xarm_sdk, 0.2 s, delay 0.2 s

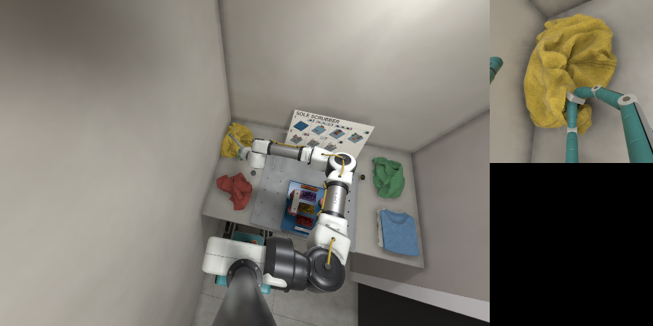R 594 128 841, 54 39 -75, -44 -63 -64, 73, tips 0 -111 194, 14 3 201, -2 3 197. Base. Camera 49 5 1902, 40 7 -92, 16 -99 0
arm.set_servo_cartesian([593.7, 127.9, 841.3, -139.3, -9.7, -43.1])
arm.set_gripper_position(356)
arm.move_thumb(0.0, -111.0, 193.6)
arm.move_index(13.8, 3.3, 201.0)
arm.move_middle(-2.5, 2.8, 197.1)
base.move(0.0, 0.0, 0.0)

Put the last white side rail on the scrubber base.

arm.set_servo_cartesian([592.7, 127.2, 871.2, -136.5, -3.4, -43.1])
arm.set_gripper_position(358)
arm.move_thumb(0.0, -111.2, 193.7)
arm.move_index(-3.3, -1.5, 195.2)
arm.move_middle(15.1, 2.6, 190.4)
base.move(0.0, -0.1, 0.0)
